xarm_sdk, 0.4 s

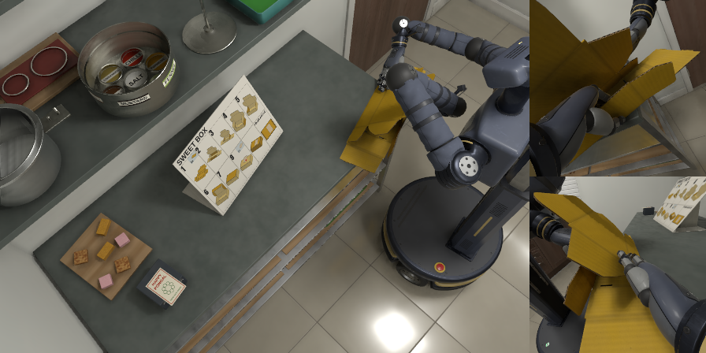R 436 -170 846, -65 22 -73, 18 97 14, 30, tips 56 104 74, 27 144 96, 4 154 101, -17 145 97, -40 123 85. L 352 -78 838, 29 -1 -96, -96 2 -29, 0, tips 17 -44 123, 22 -56 124, 5 -54 124, -12 -53 120, -27 -53 108. Base. Camera 43 1030 2392, 34 -31 -89, -79 -61 -9
right.set_servo_cartesian([436.3, -169.8, 846.3, 169.4, -42.4, 176.8])
right.set_gripper_position(265)
right.move_thumb(55.8, 104.0, 74.0)
right.move_index(26.9, 143.5, 96.5)
right.move_middle(3.5, 154.2, 100.9)
right.move_ring(-17.3, 145.1, 97.4)
right.move_little(-40.1, 122.9, 85.4)
left.set_servo_cartesian([351.5, -77.7, 838.0, -163.2, -0.2, -91.3])
left.set_gripper_position(0)
left.move_thumb(16.8, -43.7, 123.1)
left.move_index(21.7, -56.2, 124.0)
left.move_middle(5.2, -54.0, 124.1)
left.move_ring(-11.7, -52.6, 120.4)
left.move_little(-27.4, -53.2, 108.4)
base.move(0.0, 0.0, 0.0)

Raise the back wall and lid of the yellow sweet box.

right.set_servo_cartesian([433.9, -171.7, 831.7, 169.5, -32.5, 178.9])
right.set_gripper_position(246)
right.move_thumb(55.6, 103.8, 74.7)
right.move_index(27.0, 142.0, 98.2)
right.move_middle(5.8, 152.8, 102.7)
right.move_ring(-17.0, 145.0, 97.6)
right.move_little(-40.1, 122.8, 85.4)
left.set_servo_cartesian([351.9, -78.0, 838.6, -163.1, -0.2, -91.4])
left.move_thumb(13.9, -73.1, 106.5)
left.move_index(19.9, -37.6, 115.1)
left.move_middle(4.7, -43.6, 118.2)
left.move_ring(-12.1, -51.3, 119.5)
base.move(0.1, 0.0, 0.0)
